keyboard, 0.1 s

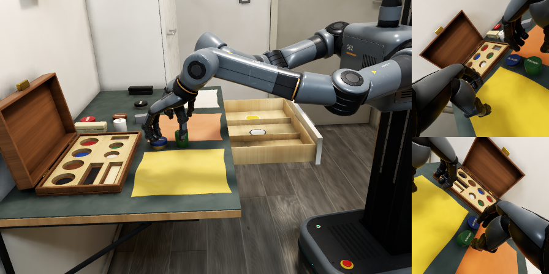R -98 382 1034, 0 100 0, -100 0 -6, 40, tips 17 19 124, 26 75 125, 6 75 125, -15 75 121. L -116 385 871, 0 100 -1, 96 0 -28, 52, tips 17 -12 124, 27 -81 125, 6 -81 125, -16 -82 121. Base. Camera 1296, -2 41 91, 100 4 0

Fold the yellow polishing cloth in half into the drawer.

B 0 0 2.2
